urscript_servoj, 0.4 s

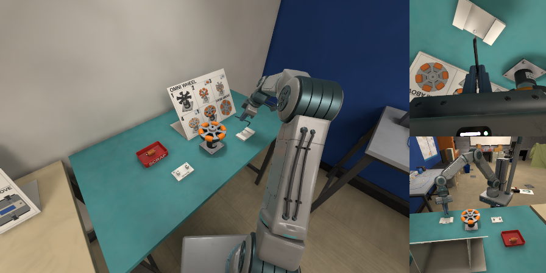R joints 20 34 10 82 16 53 -95, 678 -77 124, 27 26 -93, -93 31 -18, 4. Torso joints 465. Base. Head -2 43. Camera 7 147 622, 73 -2 -68, -3 -100 0
servoj([0.3570, 0.5966, 0.1788, 1.4316, 0.2801, 0.9246, -1.6521])
rq_move(246)
set_torso([0.465])
set_base([0.000, 0.000, 0.0000])
set_head([-0.0332, 0.7505])

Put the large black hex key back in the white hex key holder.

servoj([0.5443, 0.7110, 0.3909, 1.4819, 0.2237, 0.7590, -2.4979])
rq_move(255)
set_torso([0.464])
set_head([-0.0347, 0.7502])
